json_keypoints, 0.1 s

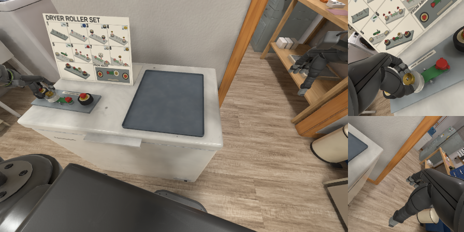R 497 -211 1093, 0 0 -100, 100 0 0, 81, tips 13 -10 103, 18 89 104, 3 89 105, -11 90 102, -24 88 86. L 354 684 914, -3 0 -100, -97 -25 3, 26, tips 13 -22 104, 20 -59 105, 5 -61 105, -8 -33 49, -18 -34 44. Base. Camera 121 23 1319, 56 18 -81, 30 -95 0
{"right": {"points": [497.6, -211.2, 1212.9, 447.2, -211.4, 1093.0, 547.8, -211.5, 1092.9], "thumb": [12.6, -10.3, 103.3], "index": [17.7, 89.0, 104.3], "middle": [3.3, 89.5, 105.3], "ring": [-10.5, 89.9, 102.2], "little": [-23.7, 87.8, 85.8]}, "left": {"points": [357.5, 684.3, 1033.7, 332.2, 677.9, 914.3, 376.4, 689.5, 913.1], "thumb": [12.9, -21.7, 104.1], "index": [19.8, -59.3, 104.6], "middle": [5.4, -60.7, 104.7], "ring": [-7.8, -33.4, 49.0], "little": [-18.0, -34.1, 44.3]}, "base": [0.0, 0.0, 0.000]}

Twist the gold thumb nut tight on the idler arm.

{"right": {"points": [498.5, -211.1, 1212.6, 447.9, -211.1, 1092.7, 548.5, -211.1, 1092.4]}, "left": {"points": [358.4, 682.0, 1037.1, 341.3, 663.3, 917.3, 374.3, 699.7, 916.9], "thumb": [13.1, -19.2, 104.1], "index": [19.3, -60.8, 104.5], "middle": [5.4, -62.4, 104.6], "ring": [-7.8, -33.4, 50.0], "little": [-17.4, -33.6, 45.4]}}
